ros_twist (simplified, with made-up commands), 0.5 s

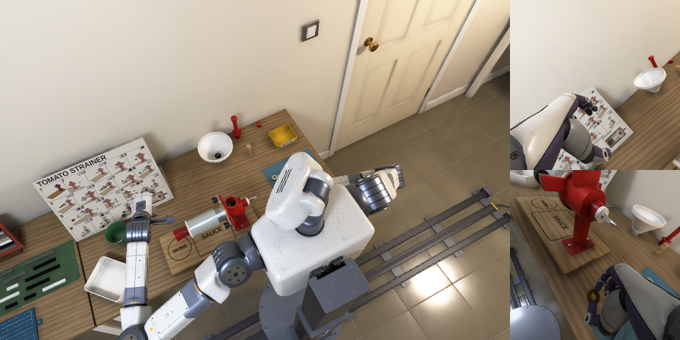R 321 -50 852, -25 19 -95, 86 50 -13, 12, tips 18 27 107, 18 64 108, 6 45 64, -10 41 58, -22 41 52. L 479 402 1122, 37 -8 -93, -91 19 -37, 73, tips 15 -3 125, 24 -91 126, 6 -91 125, -10 -40 66, -22 -39 59. Base. Camera -215 212 2270, 48 -16 -86, -43 -90 -7

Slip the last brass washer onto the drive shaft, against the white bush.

right_twist: {linear: {x: 0.050, y: 0.023, z: 0.068}, angular: {x: 0.44, y: 0.80, z: -0.82}}
right_gripper: {position: 0.000}
right_thumb: {thumb_x: 0.000, thumb_y: 0.000, thumb_z: 0.000}
right_index: {index_x: 0.000, index_y: 0.000, index_z: 0.000}
right_middle: {middle_x: 0.000, middle_y: 0.000, middle_z: 0.000}
right_ring: {ring_x: 0.000, ring_y: 0.000, ring_z: 0.000}
right_little: {little_x: 0.000, little_y: 0.000, little_z: 0.000}
left_twist: {linear: {x: 0.000, y: 0.000, z: 0.000}, angular: {x: 0.00, y: 0.00, z: 0.00}}
left_gripper: {position: 0.073}
left_thumb: {thumb_x: 0.000, thumb_y: 0.000, thumb_z: 0.000}
left_index: {index_x: 0.000, index_y: 0.000, index_z: 0.000}
left_middle: {middle_x: 0.000, middle_y: 0.000, middle_z: 0.000}
left_ring: {ring_x: 0.000, ring_y: 0.000, ring_z: 0.000}
left_little: {little_x: 0.000, little_y: 0.000, little_z: 0.000}
cmd_vel: {linear: {x: 0.000, y: 0.000}, angular: {z: 0.000}}
